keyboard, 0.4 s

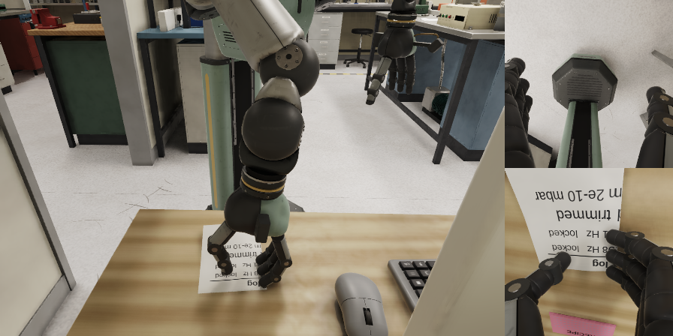R -12 383 368, -16 99 -1, 98 16 10, 38, tips 0 -29 145, 23 27 146, 0 27 146, -23 27 146. L 330 227 787, 0 100 0, -74 0 -68, 126, tips 0 76 145, 23 -74 147, 0 -74 147, -23 -74 147. Camera 1149, 0 49 87, 100 1 0

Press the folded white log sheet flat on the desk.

R> a3 r45 w12 k4 l4 z13 thumb 0 -2 0 index 0 1 0 middle 0 1 0 ring 0 1 0
